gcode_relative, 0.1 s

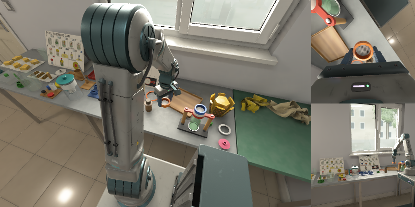R 54 -399 197, 1 0 -100, 60 80 0, 59. Base. Head -72 49. Camera -52 76 734, 21 -63 -75, -95 -32 0

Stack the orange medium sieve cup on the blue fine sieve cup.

G91 G1 X-26.2 Y-1.9 Z10.1 A0.2 B0.1 C-5.6 S48.6
